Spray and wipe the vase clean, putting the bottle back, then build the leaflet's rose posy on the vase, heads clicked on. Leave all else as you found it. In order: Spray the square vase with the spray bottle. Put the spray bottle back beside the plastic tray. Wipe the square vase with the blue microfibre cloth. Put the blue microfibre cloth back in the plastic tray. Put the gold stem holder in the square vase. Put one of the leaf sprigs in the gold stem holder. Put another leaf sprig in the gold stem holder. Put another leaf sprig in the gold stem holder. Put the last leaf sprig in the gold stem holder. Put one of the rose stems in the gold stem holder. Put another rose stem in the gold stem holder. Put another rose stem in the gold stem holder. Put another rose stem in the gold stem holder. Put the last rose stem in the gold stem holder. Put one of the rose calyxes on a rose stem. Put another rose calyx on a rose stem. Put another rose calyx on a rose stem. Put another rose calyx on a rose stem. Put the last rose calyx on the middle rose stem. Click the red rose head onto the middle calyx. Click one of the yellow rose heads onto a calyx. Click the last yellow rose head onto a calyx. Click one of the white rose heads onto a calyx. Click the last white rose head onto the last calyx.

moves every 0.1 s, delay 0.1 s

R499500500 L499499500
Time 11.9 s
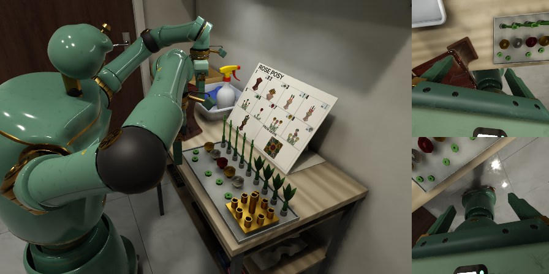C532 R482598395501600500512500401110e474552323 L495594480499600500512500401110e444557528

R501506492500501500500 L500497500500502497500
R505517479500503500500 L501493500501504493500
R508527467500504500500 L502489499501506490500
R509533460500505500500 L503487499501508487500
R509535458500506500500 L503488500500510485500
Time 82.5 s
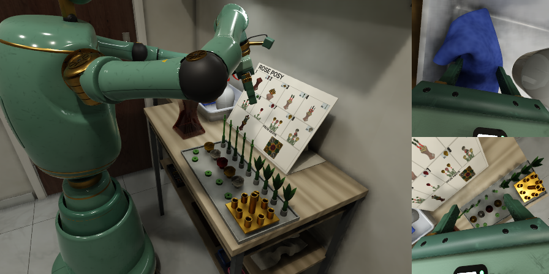C532 R535576437534594501502500400094e498538367 L510641578534593516542500409070e421577561

L496453500e493475515
L490449499
L476454499
L462463498
L453469498
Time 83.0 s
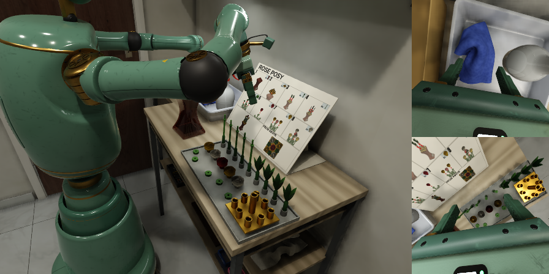C532 R535576437534594501502500400094e498538367 L503618578535592516542500409070e414567570

L450472498
L450475497
L451475497
L456478498
L464482498
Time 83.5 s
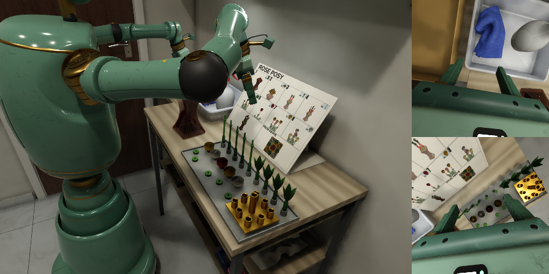C532 R535576437534594501502500400094e498538367 L478604577535592516542500409070e391560583

L479490499
hold
hold
hold
L499499500
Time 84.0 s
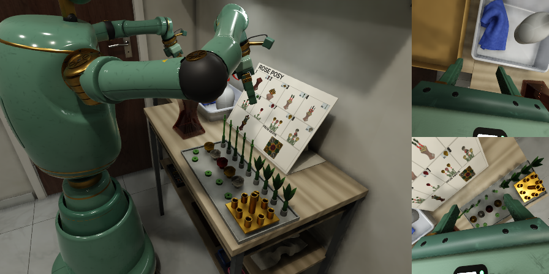C532 R535576437534594501502500400094e498538367 L470600576534593516542500409070e382557585

R499495500 L499495499
R499489499e498491500 L499489499e499490498
R499483499e496483499 L499482499e498484497
R498478499e496478500 L499477499500500499500e498481496
R498474499e496476501 L499475499e499480496
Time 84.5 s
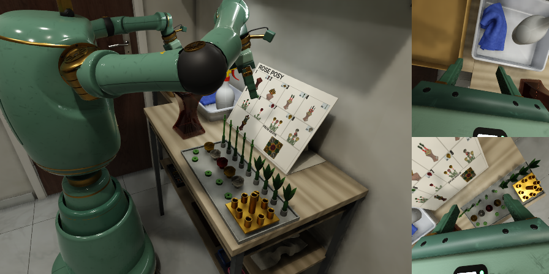C532 R535571436534594501502500400094e497534367 L470595576534593516541500409070e382553584

R500473500e496475501 L500474500e499478496
R500479500e496478500 L499479500e499481496
R499482500e497480500 L499481500e499482496
R499480500500500499500e497478500 L500479500e500480496
R500478500e496477500 L500478500e500479496
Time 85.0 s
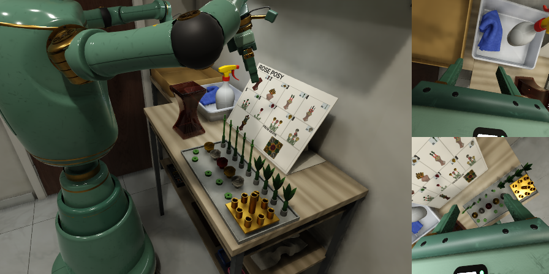C532 R534559436534594501502500400094e495522368 L470583576535592516542500409070e381543582

R500478500e497478500 L499478500e500480496
R500478500e497478500 L499478500e499480496
R500477500e497476500 L500477499e500478496
R499477499e497475500 L500478499e500478496
R499478500e497475500 L500478500e500478496
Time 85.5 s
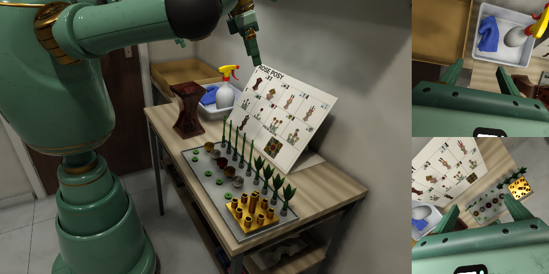C532 R534547437535594501502500400094e494510368 L470571576535592516542500409070e381532580

R500478500e497475501 L499477500e500478497
R500479500e498477501 L499479500e500480497
R500481500500500501500e498478501 L500482500e500481497
R500484500e498479501 L500485500e501483497
R500490500e499485500 L500489500500500501500e501488497
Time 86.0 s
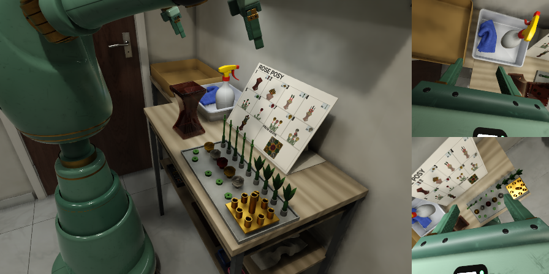C532 R535536437534594501502500400094e492497369 L470560576535592516542500409070e381521578

hold
hold
hold
hold
hold
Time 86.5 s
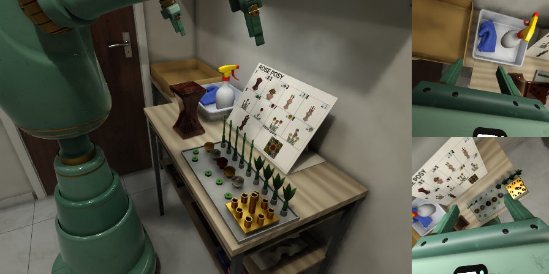C532 R535535437534594501502500400094e492494369 L470559576534593516542500409070e381518578

hold
hold
R498501502502501501500
R496503504504502503500
R494505506506503504500e499499499
R492506508507504506500e499500498
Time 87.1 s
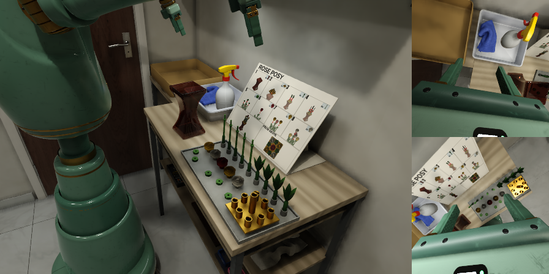C532 R534536438532595503501503400094e492494368 L470559576534593516542500409070e381518578

R489507511510505507500e499502497
R488508514512507509500e499503496
R485509516514509511500e499504496
R483507519515510514500e499504496
R481506521517512516500e499506495
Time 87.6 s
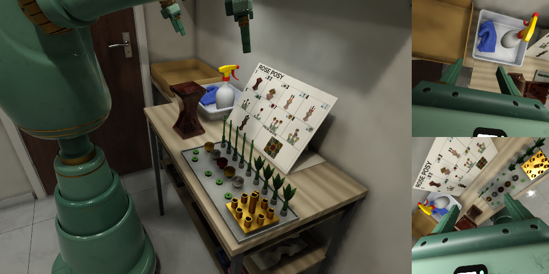C532 R527541445518596520485523404094e492496367 L470559576534593516542500409070e381518578

R480503524519515519500e498506493
R479500525520518522500e498505494
R479495527521521525500e498506494
R481490529522524528500e498506494
R485485529522526531500e497509491
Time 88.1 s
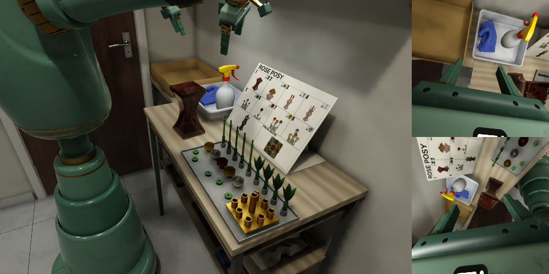C532 R518541457496588547450539423094e491498365 L470559576534593516542500409070e381518578

R490480527522528534500e497508492
R497476525522531538500e496509490
R506472522522533542500e496508491
R516471517522535546500e496506492
R526472511522536549500e496507492
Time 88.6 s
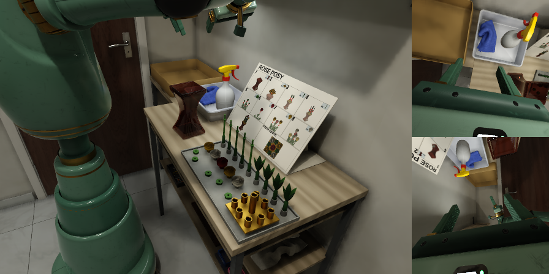C532 R515531471484554582404510475094e490501361 L470559576534593516542500409070e381518578

R535475504521537551500e495509490
R544482496521538553500e494510490
R551490487521538555500e494510491
R555501478521538556500e496509491
R556513469521539556500
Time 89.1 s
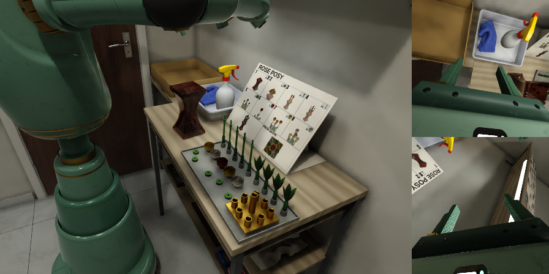C532 R534520472515516597438425522094e488505357 L470559576534593516542500409070e381518578

R553525461520540556500
R547537454520540555500
R539546449519541553500
R528555445518541552500
R517560442518542550500
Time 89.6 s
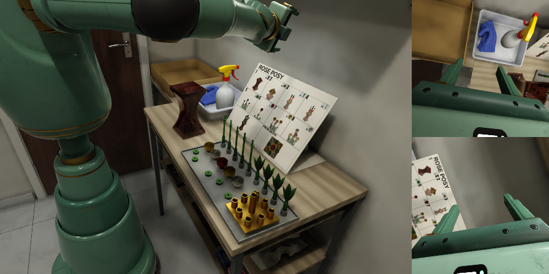C532 R560535452562524575543410494094e485508352 L470559576534593516542500409070e381518578

R505563440516543548500
R494563439515544546500
R483560442513544543500
R474556444511544540500
R468549447509543537500
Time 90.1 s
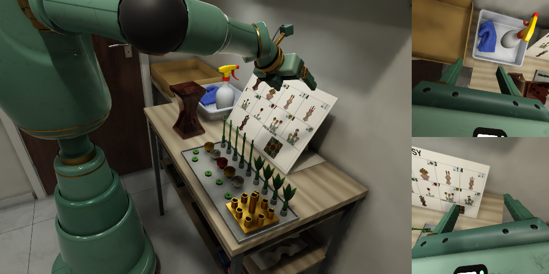C532 R562567421566566536564476427094e481511348 L470559576534593516542500409070e381518578

R466541450507542533500
R468532455505539528500
R471525460504536522500
R475519464502533518500
R479514468501530515500
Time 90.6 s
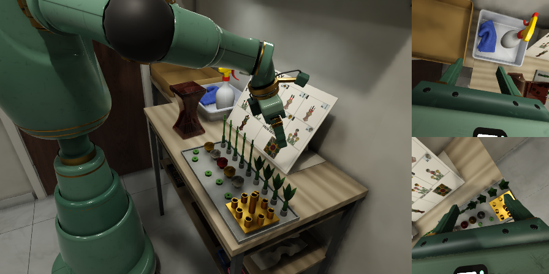C532 R547587396536593509500509400094e477513344 L470559576534593516542500409070e381518578

R482510472501527512500
R485508476500523510500
R487506480500519508500
R489505484500516506500
R492503488499512504500
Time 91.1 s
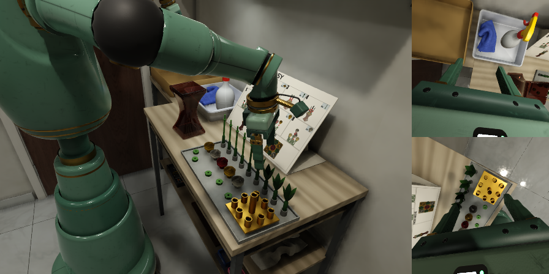C532 R538593382517599499454507412094e475514341 L470559576534593516542500409070e381518578

R494502492499508503500
R497501496500504502500
hold
R500499500
hold
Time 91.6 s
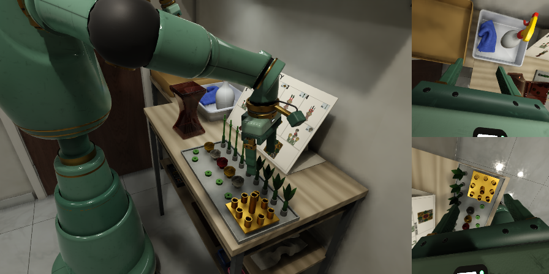C532 R535594378512599496442504419094e474514341 L470559576534593516542500409070e381518578

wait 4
R499500501
hold
hold
R500501500500500500460
R499513500500498502460
R498527499501494504472
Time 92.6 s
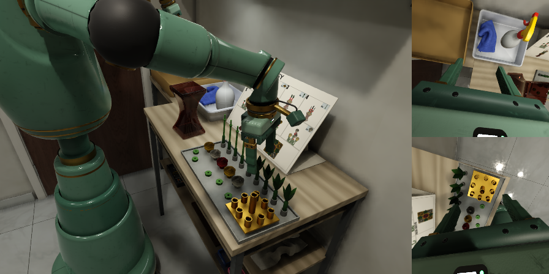C532 R535595379512599496442504419074e474514341 L470559576534593516542500409070e381518578

R498540499502491506500e517505516
R498546500502489507500
R499541500501491506500
R497534499501494504500
R498519499
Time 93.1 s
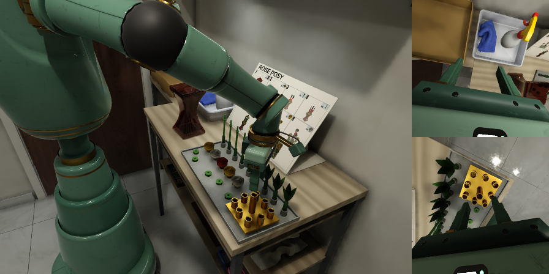C532 R535614379501600499455500411046e482518349 L470559576534593516542500409070e381518578

hold
hold
R500499500500500500500
hold
hold
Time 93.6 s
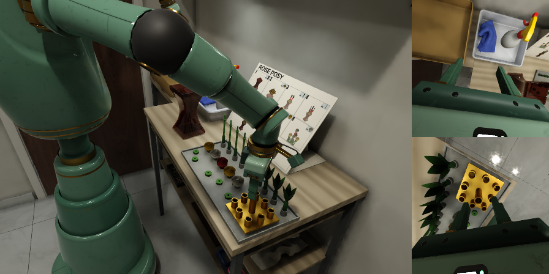C532 R534619378500600500457500410046e484520352 L470559576534593516542500409070e381518578

R500514502
R501528503
R501531503
R501524501
R500513500
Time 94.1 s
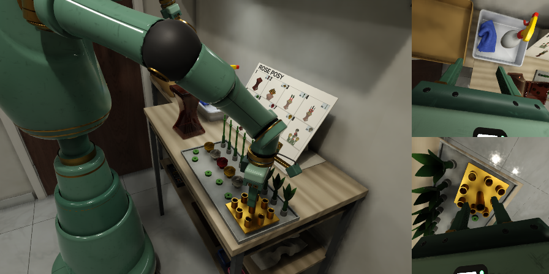C532 R535628379500600500457500410046e486524357 L470559576534593516542500409070e381518578

hold
R499500500
hold
hold
R500499499500500500460
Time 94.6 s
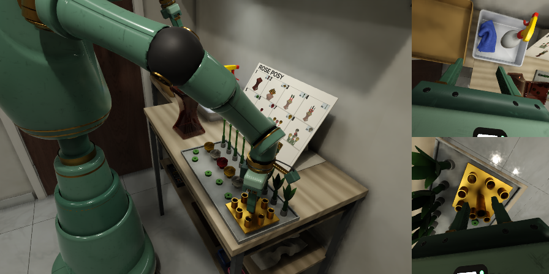C532 R535632380500600500457500410046e487527358 L470559576534593516542500409070e381518578

R500499499500500500460
R500499500500500500469
R499500500
R499498500
R499487500
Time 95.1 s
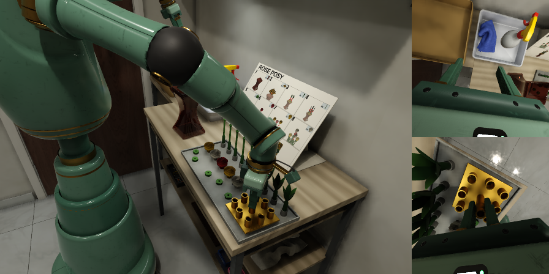C532 R535632379500600500457500410019e487527358 L470559576534593516542500409070e381518578

R499475501
R497471505500497500500
R493472511500494500500
R487469520500490500500
R481465528500486500500e493483488
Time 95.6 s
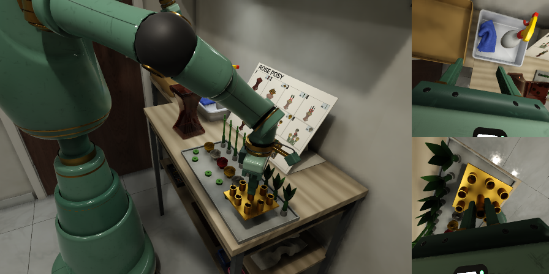C532 R533620382500600499462500407019e484521353 L470559576534593516542500409070e381518578

R477462533500483500500
R476462535501482501500
R477464535501481501500
R478466535500481501500
R479468535500481501500
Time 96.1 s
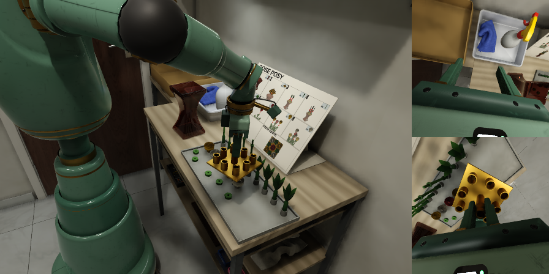C532 R521601400501600500493500400019e481514348 L470559576534593516542500409070e381518578

R479469536500480501500
R479471536500480501500
R480474536501481501500
R481477538501481500500
R481479540500480500500e517487525
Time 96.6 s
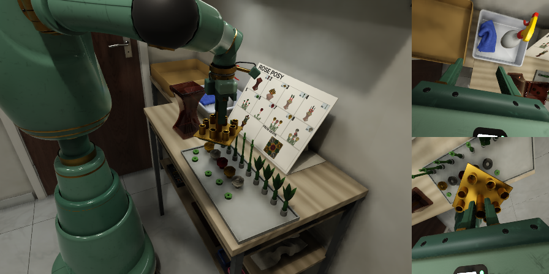C532 R510586418500600500527500404019e485510352 L470559576534593516542500409070e381518578

R482483542500480501500
R484487543500481501500
R487491544501481500500
R491493546501481500500
R493495548500481500500
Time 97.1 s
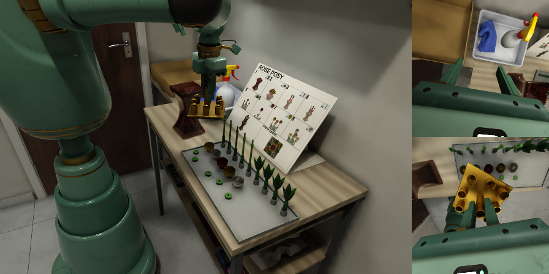C532 R502579441500600500560499420019e494505369 L470559576534593516542500409070e381518578

R495495550500481500500
R498492551501481500500
R501489552501481500500
R502486552501481500500
R502483553501482500500
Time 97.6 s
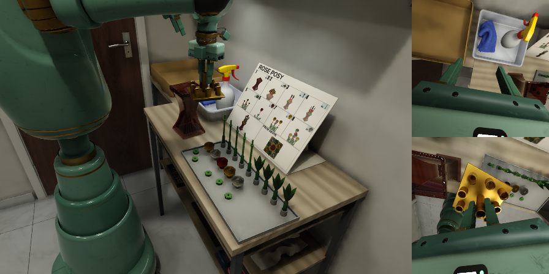C532 R501575468500600499584500446019e500504395 L470559576534593516542500409070e381518578

R503481550501484500500
R504482545501486500500
R503489531501491500500
R502497516501496499500
R502500505
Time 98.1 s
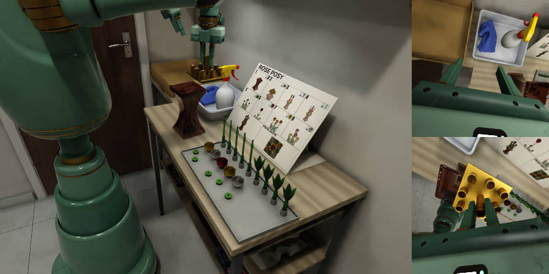C532 R502569490499600499594500467019e498503417 L470559576534593516542500409070e381518578

R501499500500500500500
hold
hold
R489504505
R477509511500499500500
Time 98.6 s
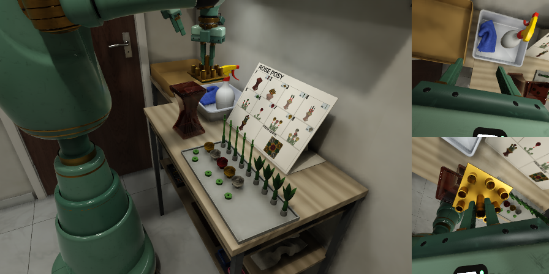C532 R502569491500600500595500467019e498504419 L470559576534593516542500409070e381518578

R470513514
R470513514
R470513514
R472513513
R480514508500499500500
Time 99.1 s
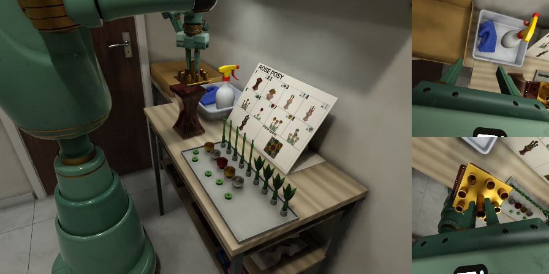C532 R487576498500600500595500468019e495506427 L470559576534593516542500409070e381518578

R491514503
R497513500
R499511499
R500506500
hold
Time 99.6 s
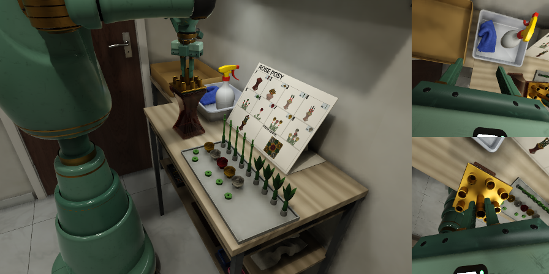C532 R483584500500600499595500469019e494511430 L470559576534593516542500409070e381518578

hold
R499498499
R499499499
R499502499
R500504500
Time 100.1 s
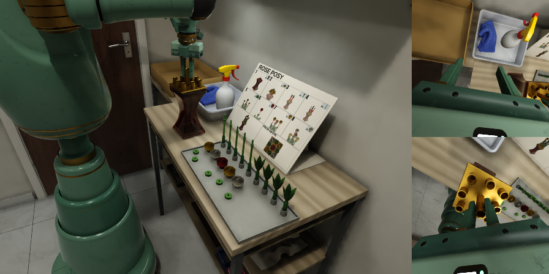C532 R483584500500600499595500469019e494511431 L470559576534593516542500409070e381518578

R500503500
R499502499500500500514
R499502499500500500513
hold
hold
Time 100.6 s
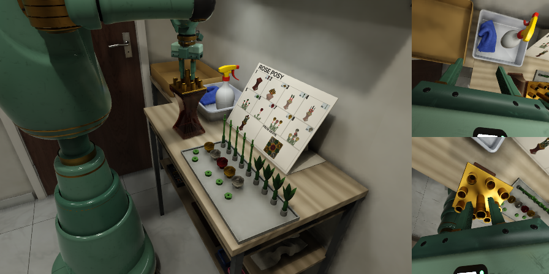C532 R483585500500600500595500469032e494512431 L470559576534593516542500409070e381518578

R499497500
R499484500
R500472500
R501470499
R500478497500501500500
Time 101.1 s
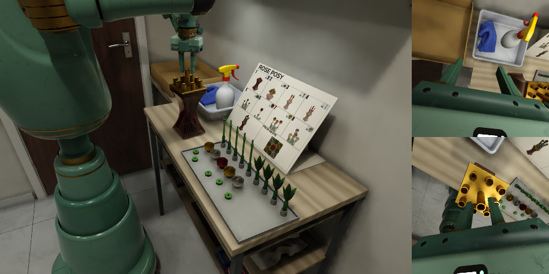C532 R483578500500600500595500469032e494508430 L470559576534593516542500409070e381518578

R502489488501502500500
R505499476503504499500
R509507463504506498500
R511511454505509498500
R513514450506510498500
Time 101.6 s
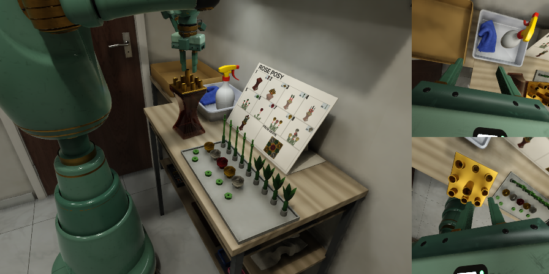C532 R486576488503600505593499462032e498505419 L470559576534593516542500409070e381518578

R515515450507511497503
R517515452507511496500
R518515453507511495495
R520517454507512495500
R523518455507513495500
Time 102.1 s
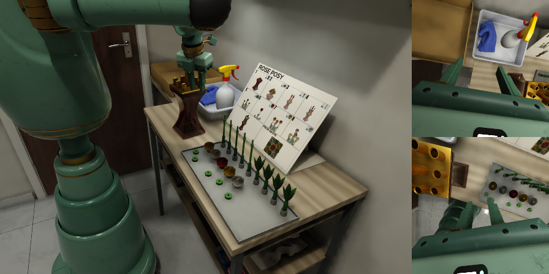C532 R495584463512598517583500444030e499510387 L470559576534593516542500409070e381518578

R525519456507513494500
R526520458507512494500
R527523459506512493500
R528524460506513493500e480508467
R529526462506513493500e482506473
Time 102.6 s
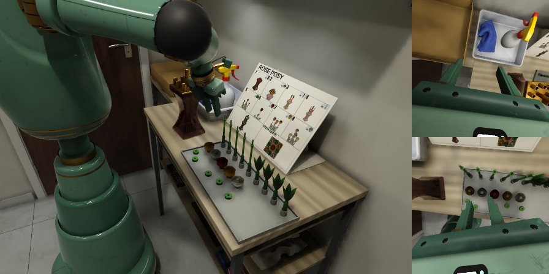C532 R509595440527593525568500427030e490517361 L470559576534593516542500409070e381518578

R530527463505512493500
R530529464504512493500
R530530465504511492500
R530532467504510492500
R530532469504510493500
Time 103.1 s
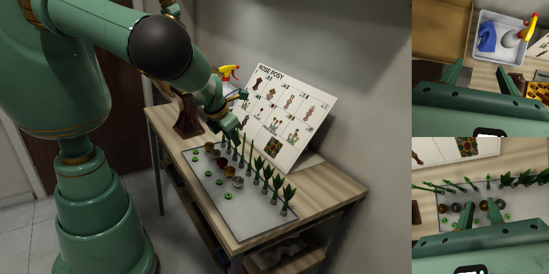C532 R525610421543586525551500414030e482521351 L470559576534593516542500409070e381518578

R528531472503509494500
R524527477502506496500
R518522487501503497500
R512515497
R506508501
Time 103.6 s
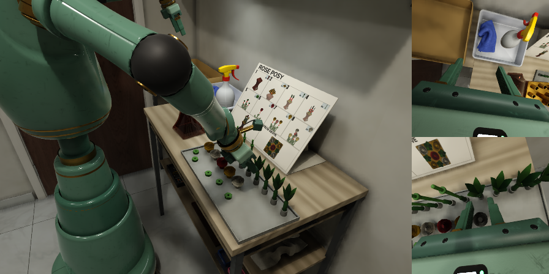C532 R538625410552582524542500409030e482528352 L470559576534593516542500409070e381518578

hold
hold
hold
R507510506500500502500
R514521511500500503500e515510526
R516523510e514511527
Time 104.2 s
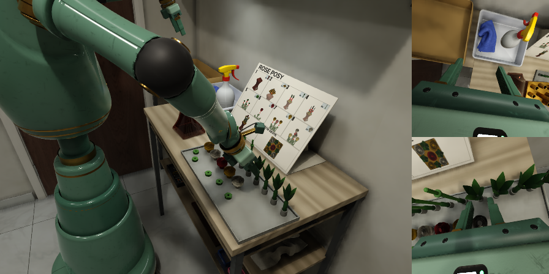C532 R540628411552582524541500409030e484531355 L470558576534593516542500409070e381518578

R513517506499500501500e508511519
R505510502e503508510
hold
R500499500
hold
